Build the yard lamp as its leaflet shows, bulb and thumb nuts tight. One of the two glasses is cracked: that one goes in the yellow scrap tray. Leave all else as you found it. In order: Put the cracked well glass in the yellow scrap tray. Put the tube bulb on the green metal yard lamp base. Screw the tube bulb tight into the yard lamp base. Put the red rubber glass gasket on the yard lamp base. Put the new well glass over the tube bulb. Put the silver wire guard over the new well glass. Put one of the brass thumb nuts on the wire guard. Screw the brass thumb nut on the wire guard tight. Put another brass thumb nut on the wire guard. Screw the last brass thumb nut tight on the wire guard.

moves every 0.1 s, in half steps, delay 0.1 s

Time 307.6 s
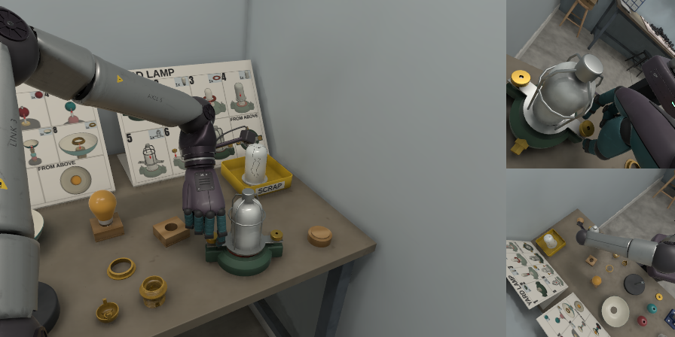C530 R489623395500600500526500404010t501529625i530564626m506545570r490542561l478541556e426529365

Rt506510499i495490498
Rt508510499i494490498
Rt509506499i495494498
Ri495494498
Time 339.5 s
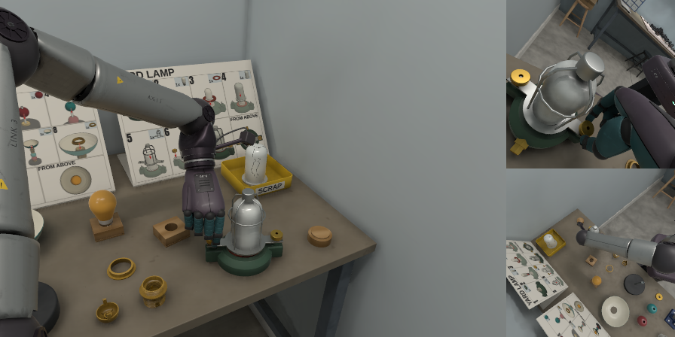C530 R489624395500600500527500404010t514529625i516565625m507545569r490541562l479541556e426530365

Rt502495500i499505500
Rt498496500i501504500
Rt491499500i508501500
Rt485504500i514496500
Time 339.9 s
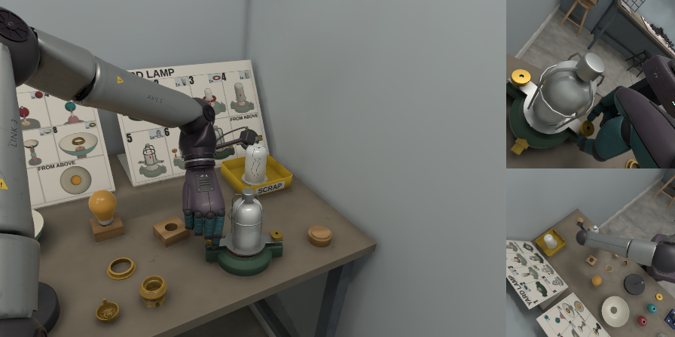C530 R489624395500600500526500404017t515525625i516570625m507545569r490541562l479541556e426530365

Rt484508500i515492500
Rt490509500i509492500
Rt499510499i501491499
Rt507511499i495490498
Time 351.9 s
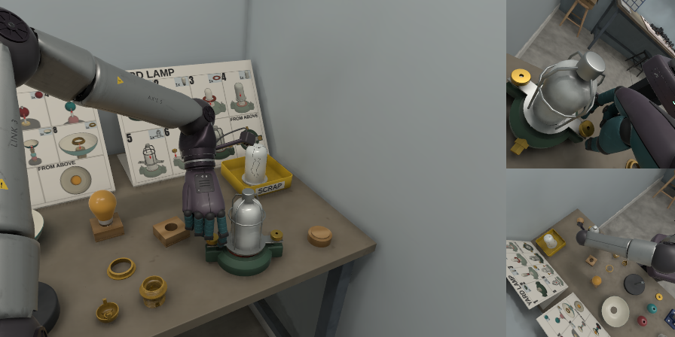C530 R489624395500600500526500404007t499531625i531563625m507545569r490541562l479541556e426530365

Rt508510499i494490498
Rt509506500
Ri496494499
Rt509504500i495495498
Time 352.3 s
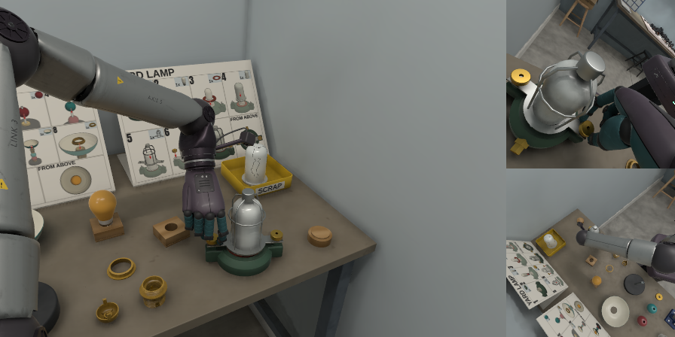C530 R489624395500600500526500404000t501537624i529559625m507545569r490541562l479541556e426530365

Rt510504499i494495498
Rt511504498i493495497
Rt511505498i493494497
Rt511506498i493493497
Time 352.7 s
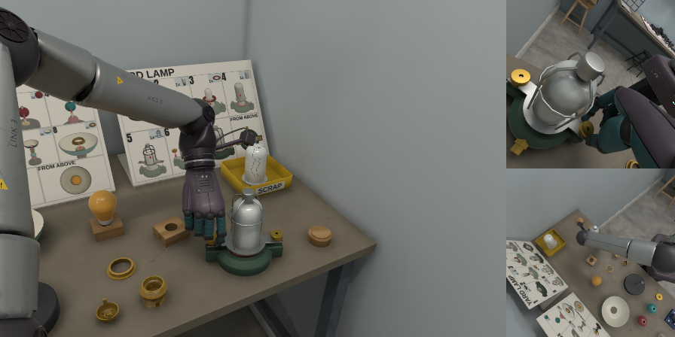C530 R489624395500600500526500404005t506533625i523563626m507545569r490541562l479541556e426530365

Rt511507498i495492498
hold
Rt504498500i498501500
Rt502495500i499504500
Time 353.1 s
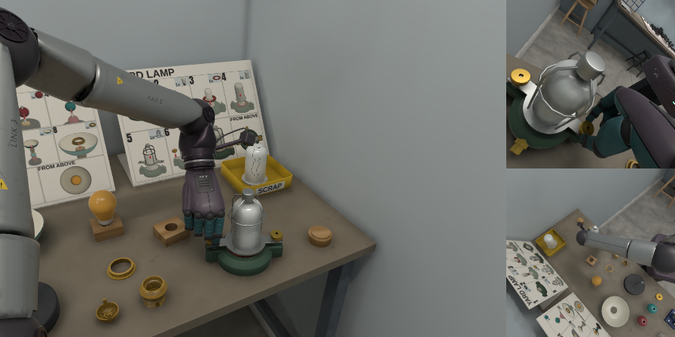C530 R489624395500600500527500404009t515531625i516565626m507545569r490541562l479541556e426530365

Rt501494500i499505500
Rt497496500i503504500
Rt490500500i509500500
Rt484505500i514495500
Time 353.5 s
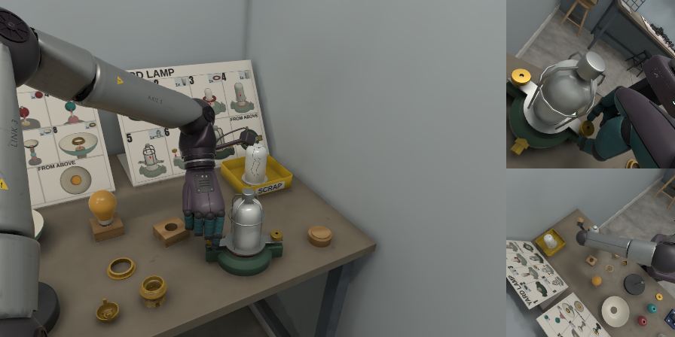C530 R489624395500600500527500404017t514525625i517570626m507545569r490541562l479541556e426530365

Rt485508500i514492500
Rt492509499i508492499
Rt501510499i500491498
Rt507511499i494490497
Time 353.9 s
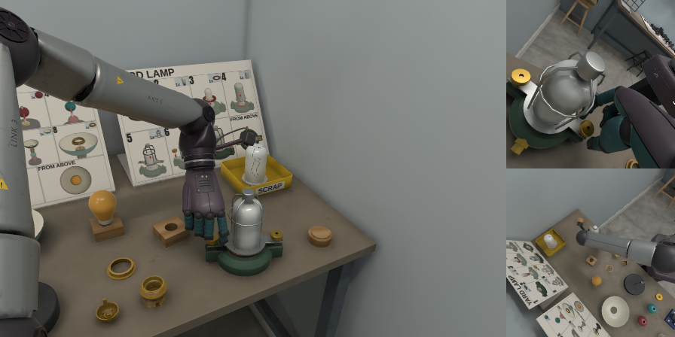C530 R489624395500600500526500404005t498533625i532561625m507545569r490541562l479541556e426530365

Rt508509500i494490498
Rt508505500i495494499
Rt509505500
Rt510504499i494495498
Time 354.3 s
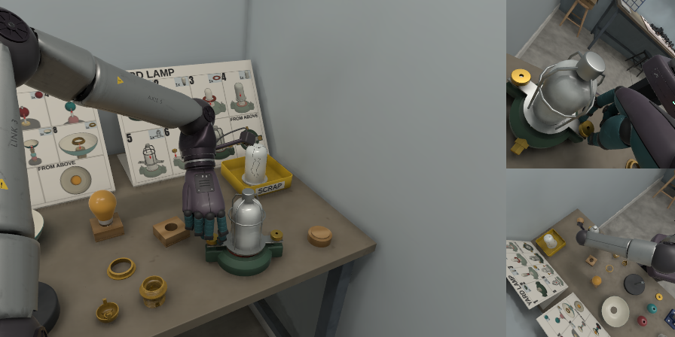C530 R489624395500600500526500404002t501535625i528559626m507545569r490541562l479541556e426530365

Rt511505498i494495497
Rt512506498i493495497
Rt512507498i493494497
Rt512508498i494493498
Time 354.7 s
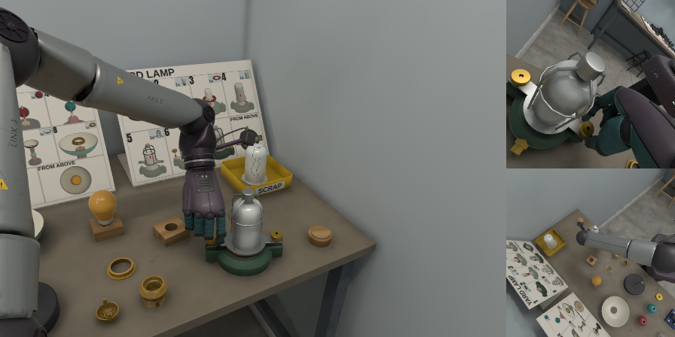C530 R489624395500600500527500404008t507531625i522563626m507545569r490541562l479541556e426530365

hold
Rt508510497i498491498
Rt504498500i498502500
Rt502495500i498505500
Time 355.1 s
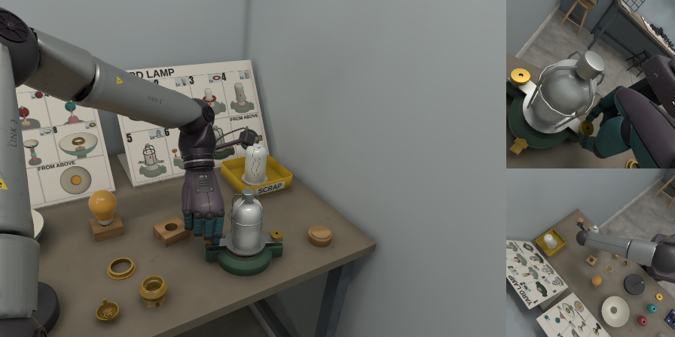C530 R489624395500600500527500404010t514529625i515565626m507545569r490541562l479541556e426530365

Rt500496500i501505500
Rt493498500i506502500
Rt486503500i513497500
Rt484507500i515493500
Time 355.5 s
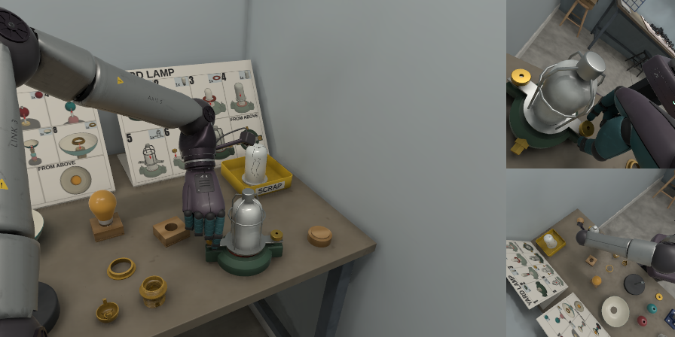C530 R489624395500600500526500404017t512525625i519569626m507545569r490541562l479541556e426530365

Rt489509499i511492499
Rt498509499i503492499
Rt505510499i496490498
Rt508510499i493490497
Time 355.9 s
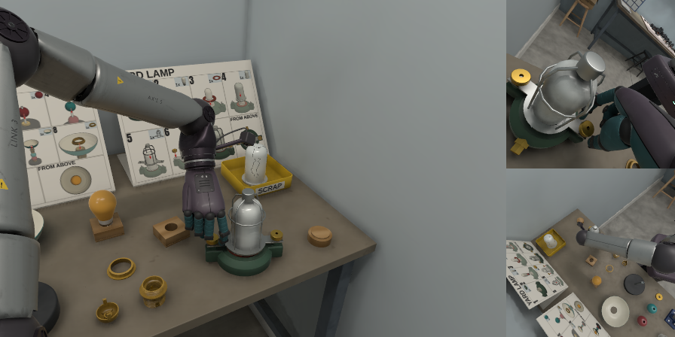C530 R489624395500600500526500404001t500535625i530559625m507545569r490541562l479541556e426530365

Rt509506500i495493498
Ri496494498
Rt510505499i496495498
Rt510505499i494495498
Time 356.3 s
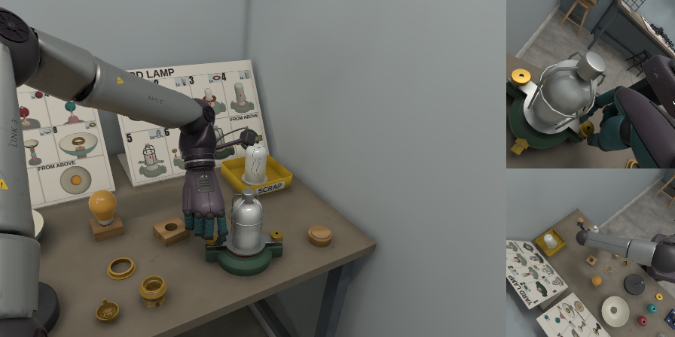C530 R489624395500600500527500404002t502535625i528559625m507545569r490541562l479541556e426530365

Rt511505498i493495497
Rt512506498i493494497
Rt511508497i493493497
Rt511509498
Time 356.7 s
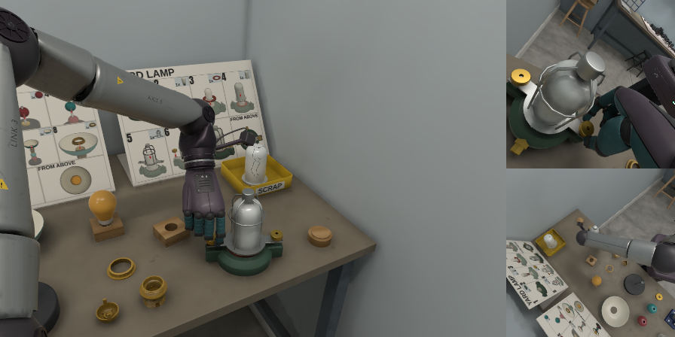C530 R489624395500600500527500404009t510530625i519564625m507545569r490541562l479541556e426530365

Rt509510497i497491498
Rt504499500i498502501
Rt502496499i498505500
Rt500495500
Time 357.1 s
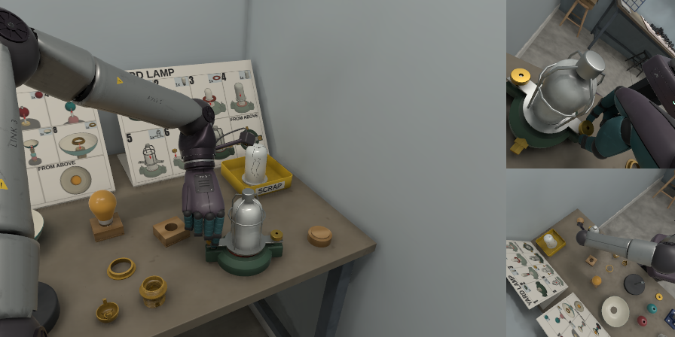C530 R489624395500600500527500404013t516528625i515567626m507545569r490541562l479541556e426530365

Rt496497500i504503500
Rt489501500i511499500
Rt484506500i515495500
Rt485508500i513492500
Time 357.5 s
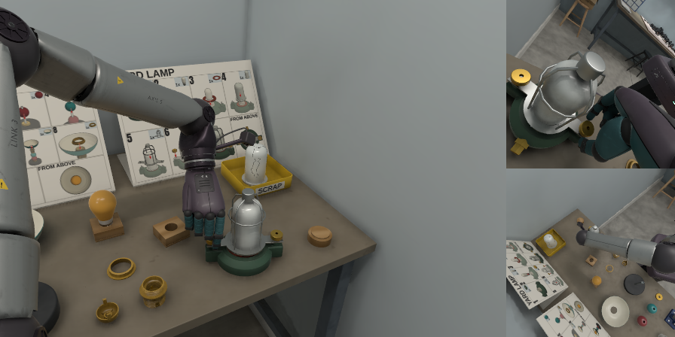C530 R489624395500600500526500404015t506526625i525568626m507545569r490541562l479541556e426530365

Rt493509500i506492499
Rt503510500i499491499
Rt508511499i494489497
Rt510507500i495492498
